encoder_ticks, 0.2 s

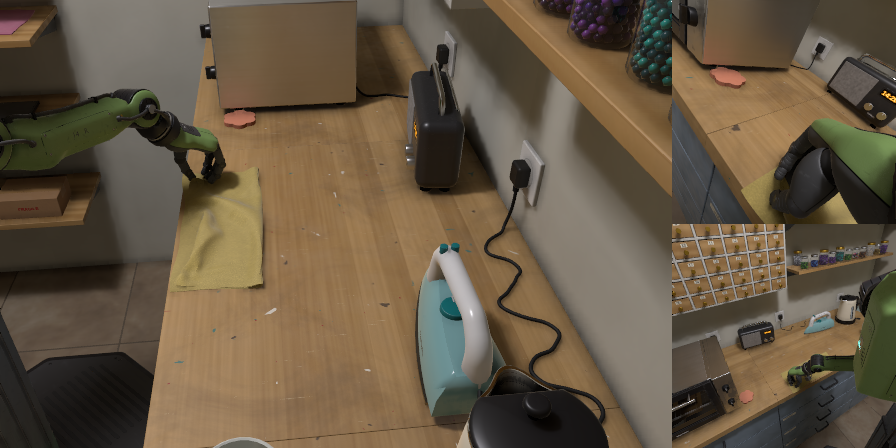R joints -26 15 110 -47 34, 348 -236 17, 7 12 -99, 94 -34 3, 14, tips 16 31 124, 21 59 126, 4 61 125, -12 60 122. Torso joints 930. Camera -328 -1134 692, 63 51 -59, 63 -78 0
1754,2214,3303,1519,2431,14,16,31,124,21,59,126,4,61,125,-12,60,122,930

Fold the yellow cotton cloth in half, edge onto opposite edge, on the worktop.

1755,2217,3306,1510,2430,5,15,35,124,21,53,126,4,56,125,-12,54,122,930
